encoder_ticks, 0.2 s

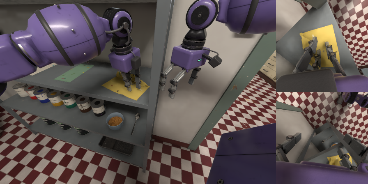R joints 64 130 -27 123 122 -77 29, 436 -361 971, 0 0 -100, 0 100 0, 128. L joints 130 29 -68 82 -88 90 106, 576 -206 955, 7 -17 -98, -40 90 -18, 23. Torso joints 294. Camera 214 -42 1231, 68 -38 -62, -48 -87 0
2776,3526,1745,3448,3432,1174,2377,128,3526,2375,1275,2983,1049,3068,3258,23,294

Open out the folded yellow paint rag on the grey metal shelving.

2777,3527,1744,3449,3434,1175,2377,128,3555,2311,1250,2877,1069,3125,3221,20,294
